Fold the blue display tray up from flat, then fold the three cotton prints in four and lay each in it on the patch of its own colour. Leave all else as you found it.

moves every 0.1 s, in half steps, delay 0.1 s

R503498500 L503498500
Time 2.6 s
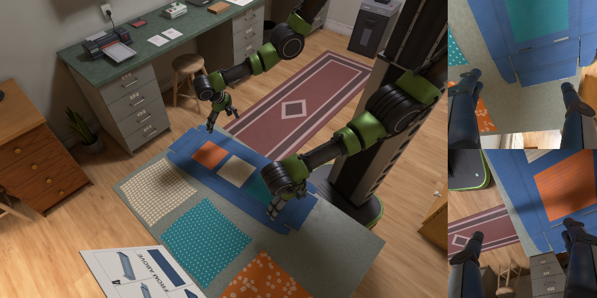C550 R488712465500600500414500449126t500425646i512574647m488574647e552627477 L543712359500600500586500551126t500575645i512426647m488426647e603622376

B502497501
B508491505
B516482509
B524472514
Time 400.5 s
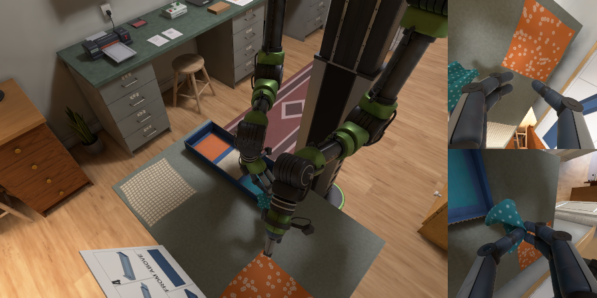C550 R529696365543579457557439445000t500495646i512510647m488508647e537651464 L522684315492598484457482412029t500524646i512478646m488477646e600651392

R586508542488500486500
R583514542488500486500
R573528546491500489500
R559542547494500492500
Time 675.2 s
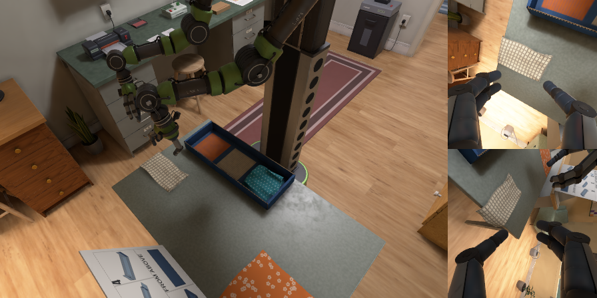C550 R397687457526556421505418443046t500468645i512531646m488531647e460632526 L434687412476596514581528449069t500544645i512458647m488457647e513621441

R481464506490470503500 L477464501487536485500
R483464504490470503500 L477464501488536486500
R481464503488470502500 L477464504488536486500
R483466504488470502500 L477464504487536488500
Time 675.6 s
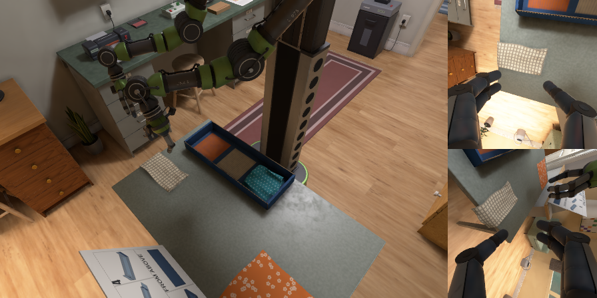C550 R395681457537552423516415450046t500468645i512531646m488531647e454629524 L431681412486598511571518432069t500544645i512458647m488457647e507616442

R481466503488470502500 L477464504486534486500
R480466504490470503500 L476462502486534486500
R481466503490470503500 L476464502486536486500
R483468504491470502500 L476466502487534488500
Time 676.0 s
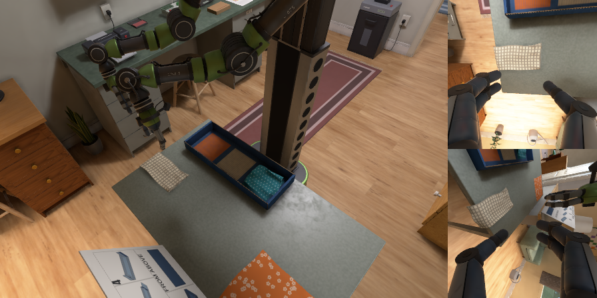C550 R392675457549549428525413458046t500468645i512531646m488531647e447625523 L428675411495600506557507418069t500544645i512458647m488457647e502612444

R487476503493478501500 L483478504489526491500
L490488503
hold
hold
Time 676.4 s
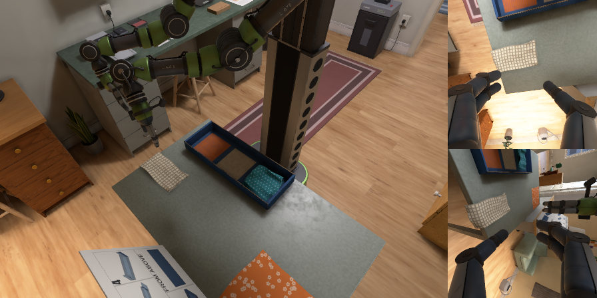C550 R391672457556547431529412463046t500468645i512531646m488531647e443622522 L426672412500600501548501412069t500544645i512458647m488457647e500610445

hold
L497502503
hold
hold
R496504501 L494502502
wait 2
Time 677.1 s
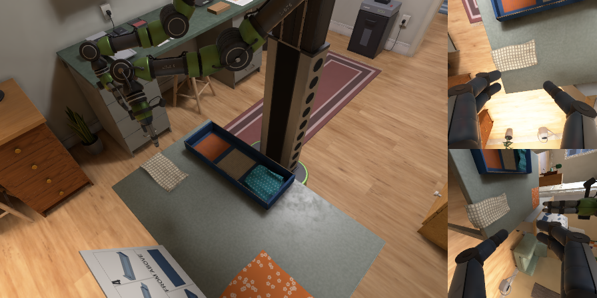C550 R391672457556547431529412463046t500468645i512531646m488531647e443621522 L426671411500600501548501412069t500544645i512458647m488457647e500610445

hold
L497504503
R498508501 L497508503
R498518501e515524487 L497518503e517530483
R498530501e515538487 L497530503e517544483
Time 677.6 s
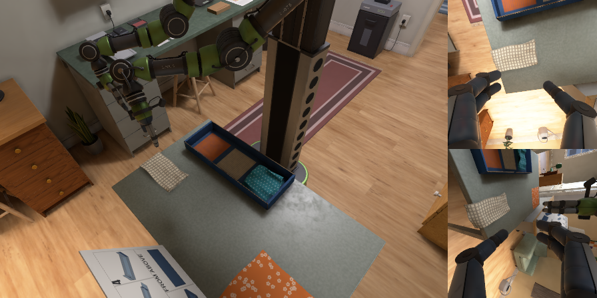C550 R391672457556547431529412463046t500468645i512531646m488531647e443622521 L426672411500600501548501412069t500544645i512458647m488457647e499610445

R497544503e517554489 L497544503e517560483
R497556503e515560487 L496556501e518568484
R497568503e515562487 L496568501e517572483
R497570503e515564487 L497570503e517572483
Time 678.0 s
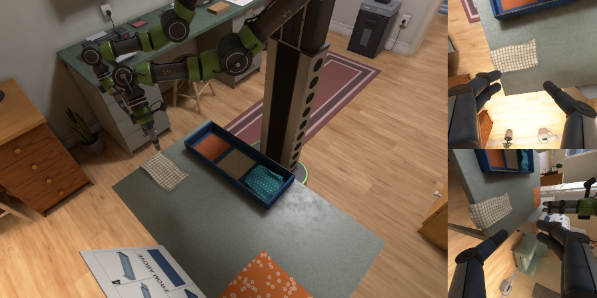C550 R391679457556547431529412463046t500468645i512531646m488531647e443629521 L426679411500600501548501412069t500544645i512458647m488457647e499618445

R498566501e515564487 L497566503e518572484
R498562501e517564489 L497560503e518572484
R498560501e517564489 L497560503e518572484
R497560503e517564489 L497560503e518572484
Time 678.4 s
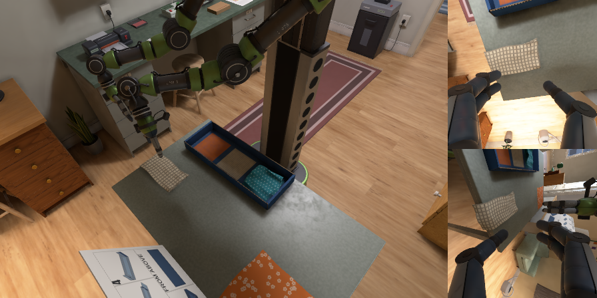C550 R391689457556547431529412463046t500468645i512531646m488531647e443638521 L426689411500600501548501412069t500544645i512458647m488457647e499627445

R497558503e517564489 L497558503e518572484
R497560503e517564489 L497558503e518572484
R497558503e517564489 L497556503e518572484
R498560501e517564489 L498558501e518572484
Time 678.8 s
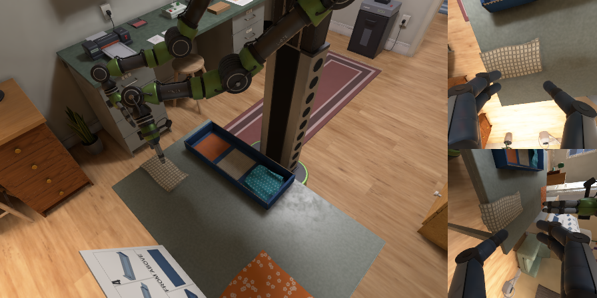C550 R391698457556547431529412463046t500468645i512531646m488531647e443647521 L426698412500600501548501412069t500544645i512458647m488457647e500636445

R498560501e517564489 L498560501e518572484
R498556501e517564489 L498558501e518572484
R497556503e515564490 L497556503e517572486
R497558503e515564490 L497558503e517572486
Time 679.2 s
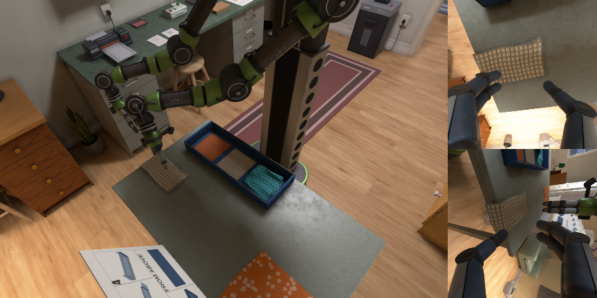C550 R391708457556547431529412463046t500468645i512531646m488531647e443656521 L426708411500600501548501412069t500544645i512458647m488457647e500645445

R497560503e515564490 L497560503e517572486
R497560503e515564490 L497558503e517572486
R498560501e515564490 L497560503e517572486
R498560501e515564490 L497558503e517570486
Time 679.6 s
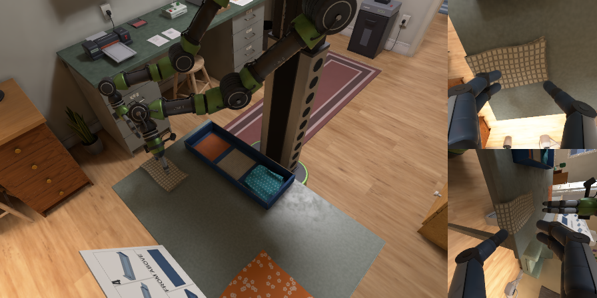C550 R391716457556547431529412463046t500468645i512531646m488531647e443665521 L426716411500600501548501412069t500544645i512458647m488457647e500654445

R498556501e515564490 L497556503e517570486
R498546501e515564490 L497546503e517570486
R498532501e515552490 L497532503e517558486
L498518501
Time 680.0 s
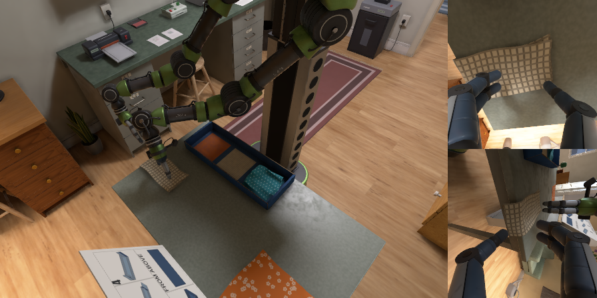C550 R391724457556547431529412463046t500468645i512531646m488531647e443674521 L426724412500600501548501412069t500544645i512458647m488457647e500663445

hold
hold
hold
L497506503
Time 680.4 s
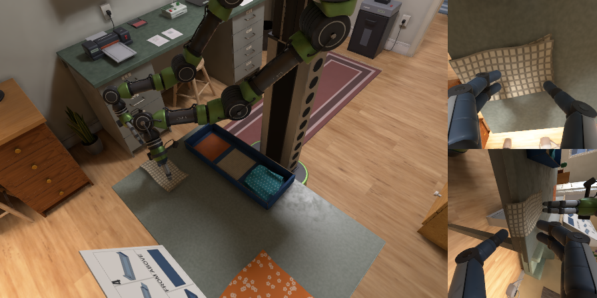C550 R391725457556547431529412463046t500468645i512531646m488531647e443675521 L426725411500600501548501412069t500544645i512458647m488457647e500664445

R497504503 L497518503
L497530503
L498540504
L498540504500498500500
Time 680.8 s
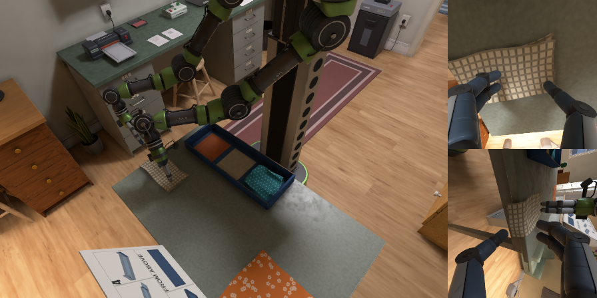C550 R391725457556547431529412463046t500468645i512531646m488531647e443675521 L426728412500600501548501412069t500544645i512458647m488457647e500664445

L497530503
L497518503
hold
hold
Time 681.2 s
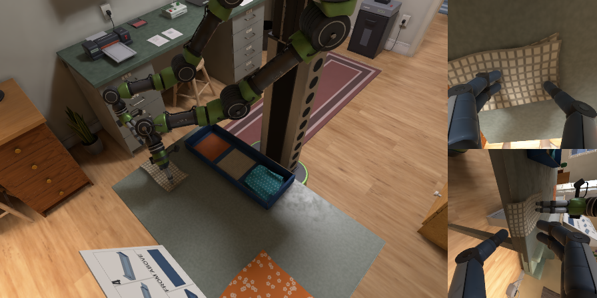C550 R391725457556547431529412463046t500468645i512531646m488531647e443675521 L426732412500600501548501412069t500544645i512458647m488457647e499663444

L497504503
hold
L497504503
L497506503
L497508503
L496510501
